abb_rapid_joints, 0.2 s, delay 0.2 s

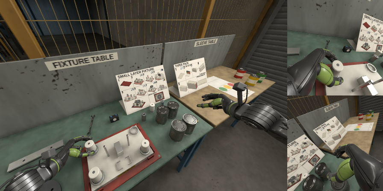R joints 26 77 -24 125 40 -50 115, 518 -304 240, 56 60 -57, 74 -68 1, 60, tips 15 9 124, 24 85 125, 6 84 125, -10 40 66, -21 39 60. L joints -44 60 13 137 13 -30 110, 371 262 82, 42 -68 -60, -84 -54 1, 60, tips 15 -10 125, 23 -84 126, 6 -84 125, -10 -40 59, -21 -39 54. Torso joints 439. Base. Camera 108 0 583, 80 0 -59, 0 -100 0
T_ROB_R: MoveAbsJ [26.4,77.1,-23.7,125.0,40.1,-49.8,115.0], vmax, fine, tool0;
T_ROB_R: g_MoveTo 60.4;
T_ROB_R: Set_thumb [14.6,8.8,124.3];
T_ROB_R: Set_index [24.0,84.6,125.5];
T_ROB_R: Set_middle [5.8,83.8,125.0];
T_ROB_R: Set_ring [-9.7,40.1,65.8];
T_ROB_R: Set_little [-21.3,38.7,59.9];
T_ROB_L: MoveAbsJ [-44.2,60.5,12.6,137.0,12.8,-29.6,110.0], vmax, fine, tool0;
T_ROB_L: g_MoveTo 59.5;
T_ROB_L: Set_thumb [14.8,-9.6,124.6];
T_ROB_L: Set_index [23.4,-83.9,125.9];
T_ROB_L: Set_middle [5.9,-84.4,125.5];
T_ROB_L: Set_ring [-9.9,-40.5,58.8];
T_ROB_L: Set_little [-21.3,-39.0,53.7];
Set_torso [439.2];
Set_base [0.0,0.0,0.0];

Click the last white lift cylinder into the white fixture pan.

T_ROB_R: g_MoveTo 60.5;
T_ROB_R: Set_thumb [14.5,8.9,124.3];
T_ROB_R: Set_index [23.9,85.0,125.4];
T_ROB_R: Set_middle [5.7,84.5,125.0];
T_ROB_R: Set_ring [-9.8,40.0,65.7];
T_ROB_R: Set_little [-21.1,38.6,59.9];
T_ROB_L: MoveAbsJ [-48.2,60.6,16.6,137.2,13.9,-28.0,109.6], vmax, fine, tool0;
T_ROB_L: g_MoveTo 60.9;
T_ROB_L: Set_thumb [14.9,-9.0,124.6];
T_ROB_L: Set_index [23.4,-85.4,125.8];
T_ROB_L: Set_middle [5.8,-85.7,125.4];
T_ROB_L: Set_ring [-9.9,-40.5,64.8];
T_ROB_L: Set_little [-21.2,-40.2,58.2];
